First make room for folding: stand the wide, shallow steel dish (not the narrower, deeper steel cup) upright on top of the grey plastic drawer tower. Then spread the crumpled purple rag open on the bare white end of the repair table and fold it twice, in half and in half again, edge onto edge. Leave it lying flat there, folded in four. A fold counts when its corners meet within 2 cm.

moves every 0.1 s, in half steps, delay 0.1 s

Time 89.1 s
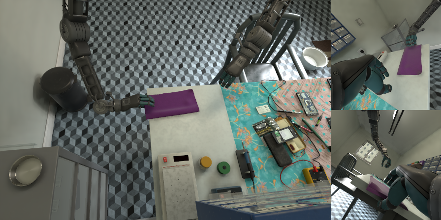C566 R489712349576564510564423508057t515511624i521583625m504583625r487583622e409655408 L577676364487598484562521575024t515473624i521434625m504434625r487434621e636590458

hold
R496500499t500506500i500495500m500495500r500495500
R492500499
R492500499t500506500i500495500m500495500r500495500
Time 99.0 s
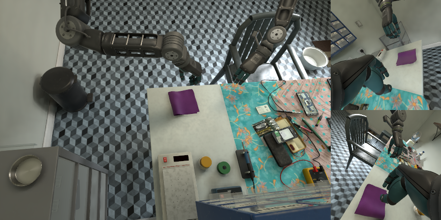C566 R534668361491600500600509501021t515528624i521565625m504565625r487566621e427626375 L595677370485598485568521570024t515473624i521434625m504434625r487434621e636583463

done
